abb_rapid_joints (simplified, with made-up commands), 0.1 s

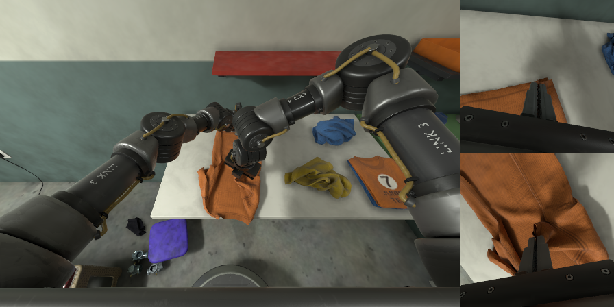R joints 103 4 -117 112 -61 -17 45, 490 -32 871, 32 9 -94, -44 -87 -23, 3. L joints 80 -9 -112 33 -23 9 -63, 763 -104 843, 49 -54 -68, -54 -80 25, 3. Torso joints 699. Base. Head 0 49. Camera 128 0 1392, 66 0 -75, 0 -100 0
T_ROB_R: MoveAbsJ [103.1,3.6,-117.1,112.3,-61.1,-16.6,45.0], v10, fine, tool0;
T_ROB_R: g_MoveTo 3.3;
T_ROB_L: MoveAbsJ [79.9,-9.4,-112.0,33.2,-22.7,8.5,-62.7], v10, fine, tool0;
T_ROB_L: g_MoveTo 3.0;
Set_torso [698.8];
Set_base [0.0,0.0,0.0];
Set_head [-0.1,48.7];

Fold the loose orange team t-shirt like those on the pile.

T_ROB_R: MoveAbsJ [99.7,3.4,-117.5,110.1,-59.3,-18.5,44.6], v200, fine, tool0;
T_ROB_R: g_MoveTo 0.4;
T_ROB_L: MoveAbsJ [79.2,-9.5,-112.2,32.4,-22.1,8.8,-63.2], v50, fine, tool0;
T_ROB_L: g_MoveTo 0.8;
Set_base [0.1,0.0,0.0];
